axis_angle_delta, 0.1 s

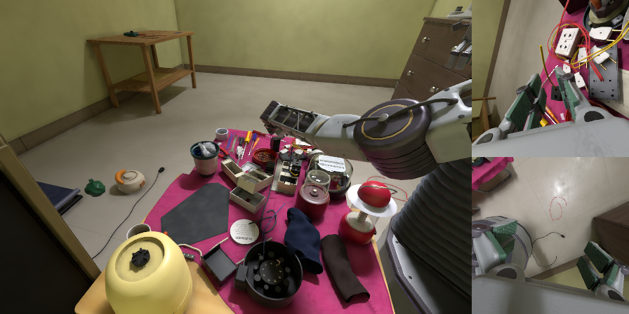R 466 -366 381, 0 0 -100, 0 -100 0, 112. L 750 211 118, 45 -62 -64, -84 -6 -54, 28. Camera 128 787 567, 71 -40 -58, -48 -88 0

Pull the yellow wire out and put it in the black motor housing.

right position: 0.0 0.0 0.0; rotation: -0.40 -0.91 -0.13 0.1
left position: 0.2 -0.2 -0.2; rotation: 0.69 -0.22 0.69 0.1
